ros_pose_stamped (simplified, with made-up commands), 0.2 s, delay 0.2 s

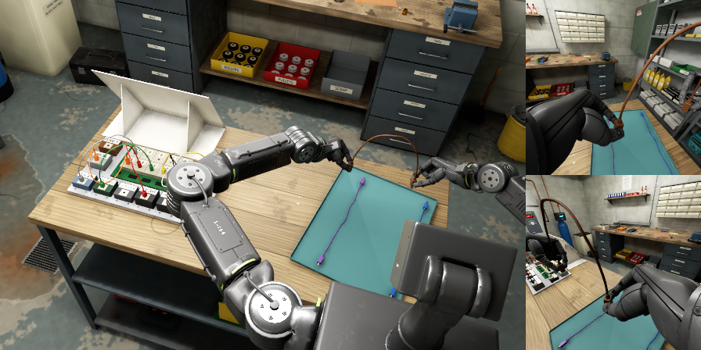R 607 -27 332, -23 63 -74, 94 34 0, 1, tips 13 30 104, 13 50 106, 5 37 55, -8 36 49, -18 34 45. L 603 148 332, 0 -67 -74, -100 0 0, 2, tips 12 -29 105, 13 -49 105, 6 -37 55, -9 -36 49, -19 -35 44. Base. Camera -279 156 1214, 65 16 -74, 29 -95 5
right_pose: {position: {x: 0.6066, y: -0.0269, z: 0.3316}, orientation: {x: -0.535, y: -0.764, z: -0.206, w: 0.297}}
right_gripper: {position: 0.0010}
right_thumb: {thumb_x: 0.0128, thumb_y: 0.0297, thumb_z: 0.1043}
right_index: {index_x: 0.0130, index_y: 0.0498, index_z: 0.1061}
right_middle: {middle_x: 0.0052, middle_y: 0.0369, middle_z: 0.0547}
right_ring: {ring_x: -0.0081, ring_y: 0.0355, ring_z: 0.0490}
right_little: {little_x: -0.0177, little_y: 0.0342, little_z: 0.0445}
left_pose: {position: {x: 0.6032, y: 0.1478, z: 0.3324}, orientation: {x: 0.660, y: -0.660, z: 0.252, w: 0.255}}
left_gripper: {position: 0.0016}
left_thumb: {thumb_x: 0.0124, thumb_y: -0.0290, thumb_z: 0.1047}
left_index: {index_x: 0.0132, index_y: -0.0493, index_z: 0.1053}
left_middle: {middle_x: 0.0056, middle_y: -0.0372, middle_z: 0.0546}
left_ring: {ring_x: -0.0085, ring_y: -0.0357, ring_z: 0.0490}
left_little: {little_x: -0.0186, little_y: -0.0347, little_z: 0.0439}
base: {forward: 0.0000, left: 0.0000, turn_left: 0.000}

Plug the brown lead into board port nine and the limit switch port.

right_pose: {position: {x: 0.6068, y: -0.0268, z: 0.3315}, orientation: {x: -0.536, y: -0.764, z: -0.205, w: 0.296}}
right_gripper: {position: 0.0005}
right_thumb: {thumb_x: 0.0132, thumb_y: 0.0367, thumb_z: 0.1023}
right_index: {index_x: 0.0140, index_y: 0.0422, index_z: 0.1040}
right_middle: {middle_x: 0.0051, middle_y: 0.0369, middle_z: 0.0549}
right_ring: {ring_x: -0.0082, ring_y: 0.0356, ring_z: 0.0485}
right_little: {little_x: -0.0174, little_y: 0.0342, little_z: 0.0446}
left_pose: {position: {x: 0.6033, y: 0.1479, z: 0.3322}, orientation: {x: 0.660, y: -0.659, z: 0.253, w: 0.256}}
left_gripper: {position: 0.0000}
left_thumb: {thumb_x: 0.0130, thumb_y: -0.0352, thumb_z: 0.1031}
left_index: {index_x: 0.0138, index_y: -0.0431, index_z: 0.1033}
left_middle: {middle_x: 0.0055, middle_y: -0.0372, middle_z: 0.0539}
left_ring: {ring_x: -0.0086, ring_y: -0.0358, ring_z: 0.0491}
left_little: {little_x: -0.0179, little_y: -0.0347, little_z: 0.0439}
base: {forward: 0.0064, left: 0.0750, turn_left: 0.002}
